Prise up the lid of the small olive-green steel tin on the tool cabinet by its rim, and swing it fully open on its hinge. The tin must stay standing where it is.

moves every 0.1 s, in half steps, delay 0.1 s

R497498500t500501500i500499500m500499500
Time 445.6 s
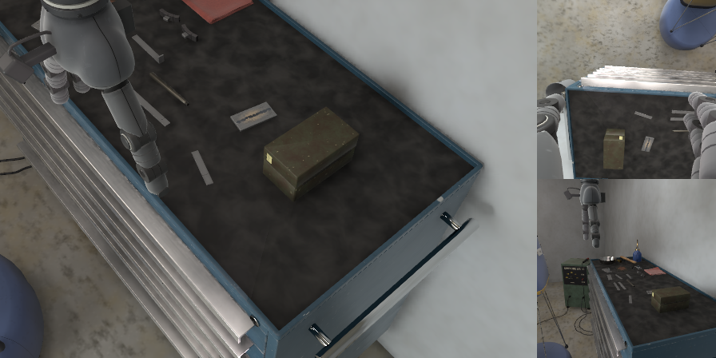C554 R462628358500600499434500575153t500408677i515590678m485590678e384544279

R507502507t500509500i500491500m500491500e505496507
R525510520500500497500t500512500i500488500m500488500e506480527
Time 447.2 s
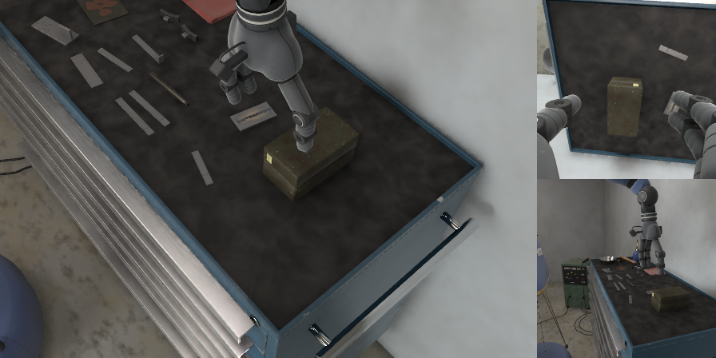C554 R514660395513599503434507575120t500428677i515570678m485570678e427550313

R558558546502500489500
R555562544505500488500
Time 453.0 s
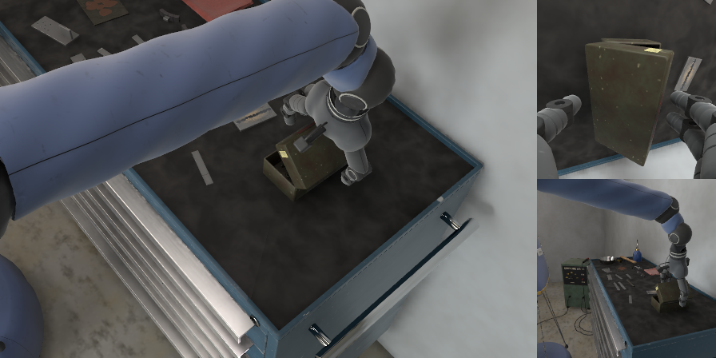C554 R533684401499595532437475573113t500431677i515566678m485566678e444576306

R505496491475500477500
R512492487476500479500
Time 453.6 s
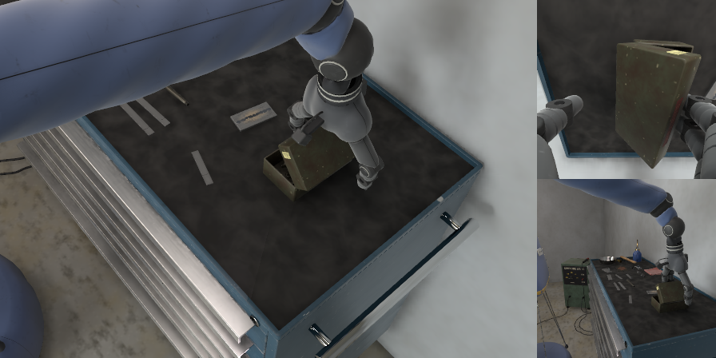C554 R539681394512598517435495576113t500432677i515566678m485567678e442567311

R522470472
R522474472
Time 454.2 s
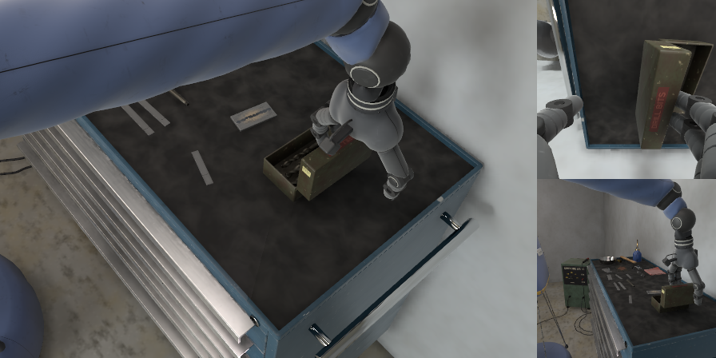C554 R546676386512598517435495576112t500432677i515566678m485566678e441566312

R507494490
R504496493
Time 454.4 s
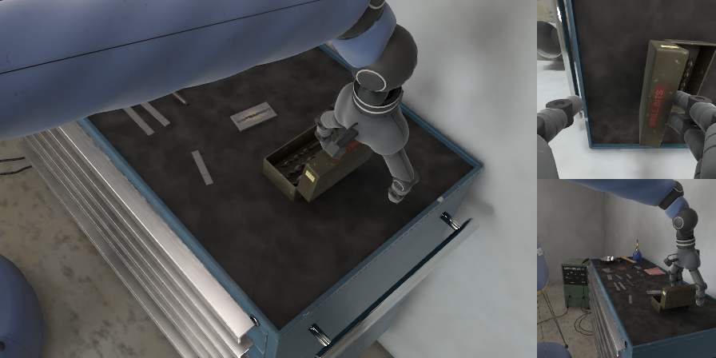C554 R547675385512598517435495576112t500432677i515566678m485566678e441566312

hold
hold
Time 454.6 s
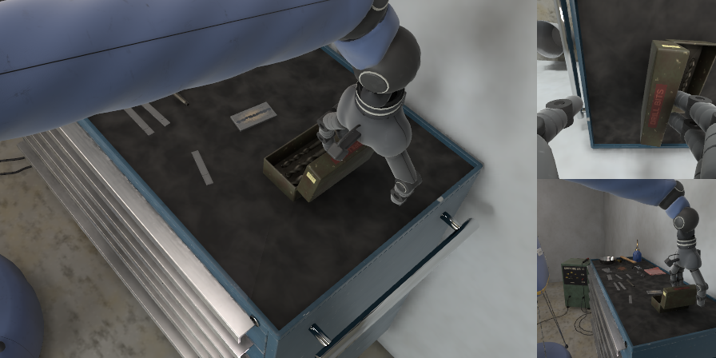C554 R548675384512598517435495576113t500432677i515566678m485567678e441566312

hold
R495480503t500492500i500509500m500508500
R492460506t500485500i500515500m500517500
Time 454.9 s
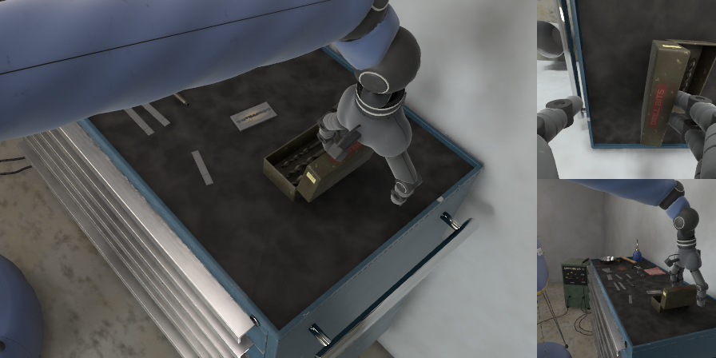C554 R548675384512598517435495576113t500432677i515567678m485568678e441566312

R491432508t500480501i500522500m500524500
R490412505m500516500
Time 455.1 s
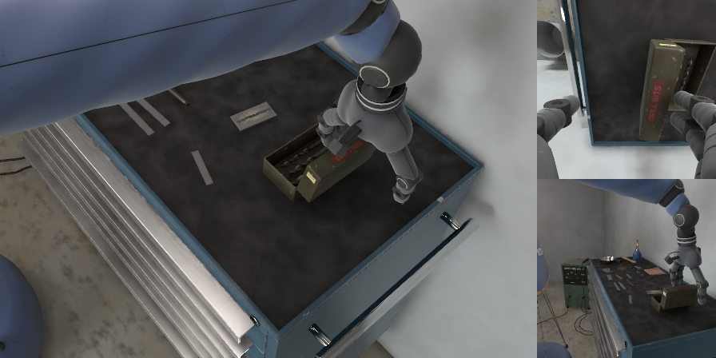C554 R547671385512598517435495576135t500421677i515577678m485579678e439563313

R493418505t500492500i500509500
R495438503t500496499
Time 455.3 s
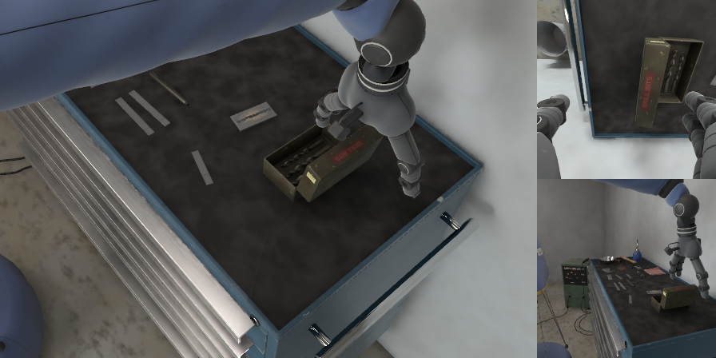C554 R546661385513598517435495576153t500411678i515589678m485591678e436559314

R497468503
R497488500
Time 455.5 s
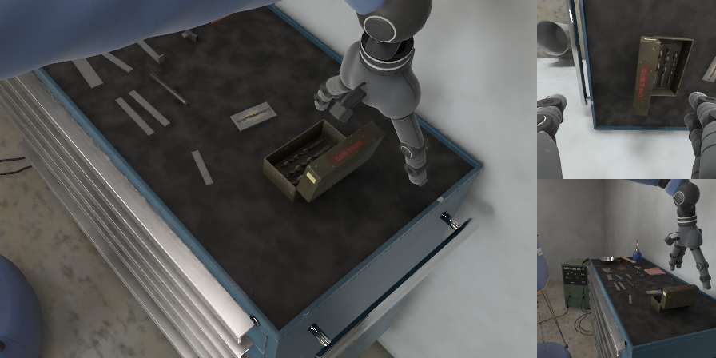C554 R546656386513598517435495576153t500409677i515591678m485591678e436557316

hold
R497496500
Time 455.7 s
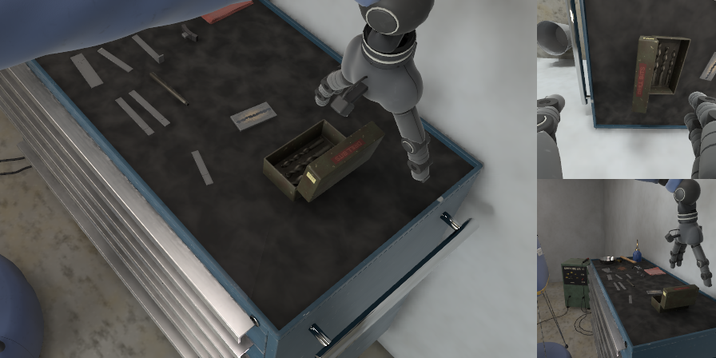C554 R546656385512598517435495576153t500408676i515590678m485591678e436557316

hold
hold
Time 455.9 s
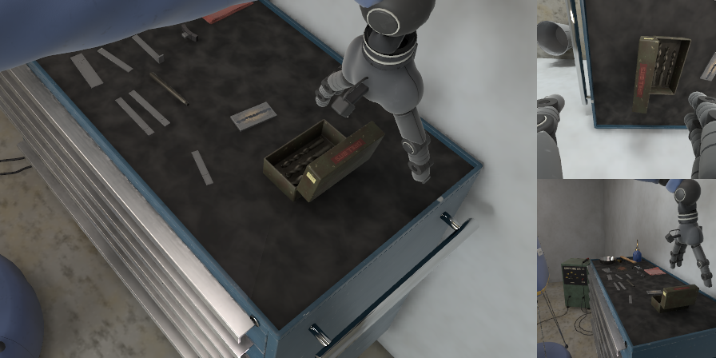C554 R546656386512598517435495576153t500408676i515590678m485591678e436557316

R496494502
hold
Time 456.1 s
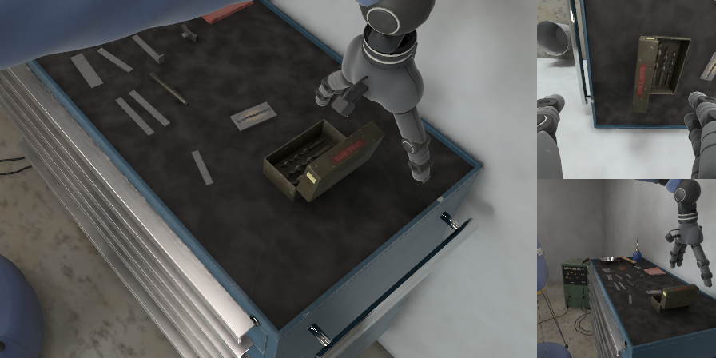C554 R546656386512598517435495576153t500408676i515590678m485591678e436557316

hold
hold
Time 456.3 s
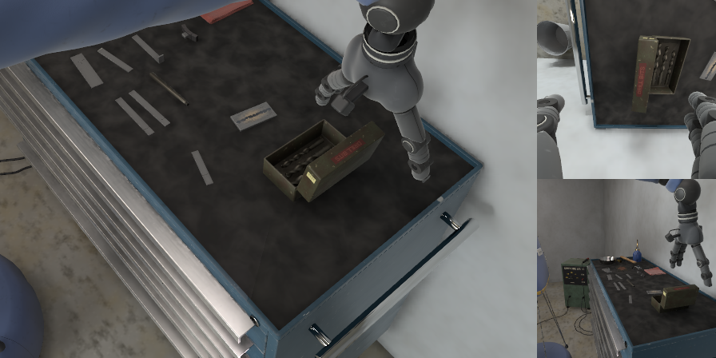C554 R546655386512598517435495576153t500408676i515590678m485591678e436557316

hold
hold
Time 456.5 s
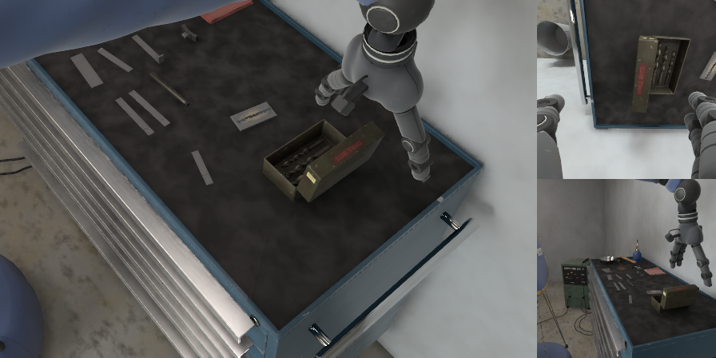C554 R546655386512598517435495576153t500408676i515590678m485591678e436557316

hold
hold
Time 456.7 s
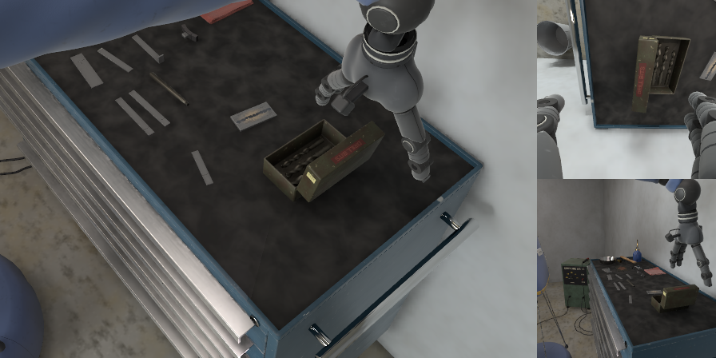C554 R546655386512598517435495576153t500408676i515590678m485591678e436557316

hold
hold
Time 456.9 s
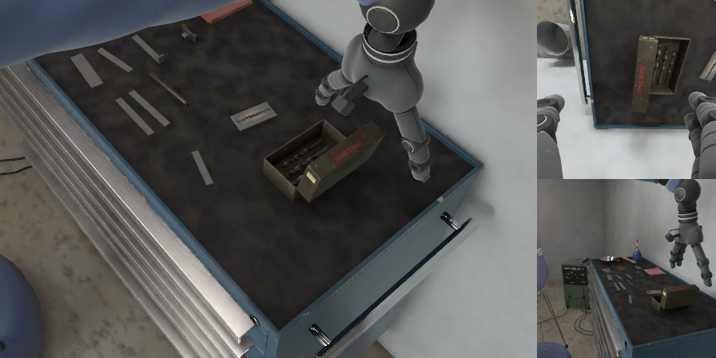C554 R546655386512598517435495576153t500408676i515590678m485591678e436557316

hold
hold
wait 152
done
